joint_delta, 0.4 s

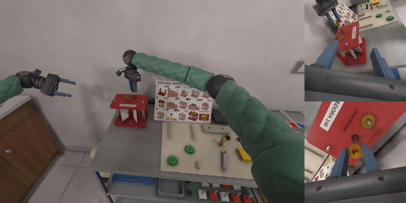R joints 82 23 -78 78 81 -97 -70, 919 -44 1121, 0 0 -100, 84 55 0, 29. L joints 75 56 -75 82 152 -73 61, 855 302 1198, -11 -95 -31, -79 27 -55, 65. Torso joints 794. Base. Camera 154 -13 1569, 79 -16 -59, -20 -98 0

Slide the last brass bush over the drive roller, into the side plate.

R494501498501495505500472
